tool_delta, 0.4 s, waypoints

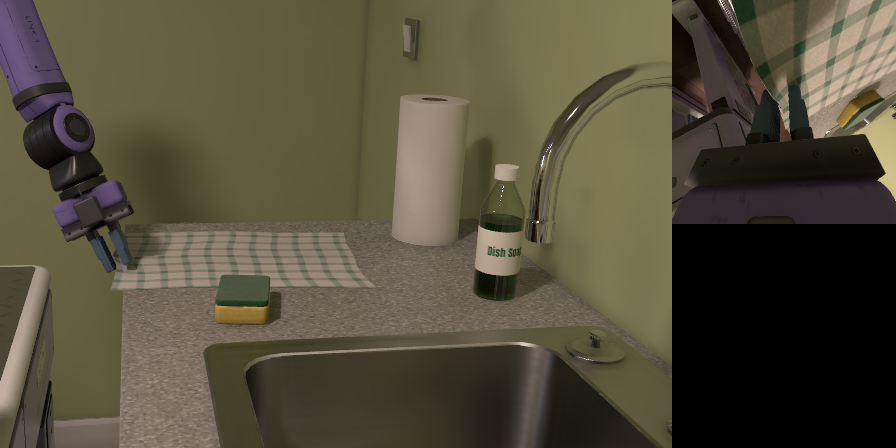R -292 409 1185, 45 87 -18, 89 -42 19, 14. Camera 1334, 1 28 96, 100 -5 0

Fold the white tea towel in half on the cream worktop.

R499507499500501499486
